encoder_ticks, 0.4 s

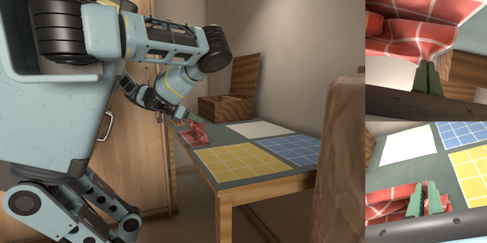R joints 113 -12 -121 112 -149 104 -46, 416 70 877, 87 -1 -50, -1 -100 0, 8. L joints 51 55 -69 144 -17 -84 79, 416 209 872, 86 0 -50, 1 100 1, 2. Torso joints 423. Base. Camera 165 -676 1073, 22 94 -24, 97 -24 -6
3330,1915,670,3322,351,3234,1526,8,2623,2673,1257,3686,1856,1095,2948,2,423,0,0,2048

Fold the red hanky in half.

3362,1933,684,3312,358,3209,1499,4,2673,2669,1282,3673,1917,1103,2938,0,424,0,0,2048
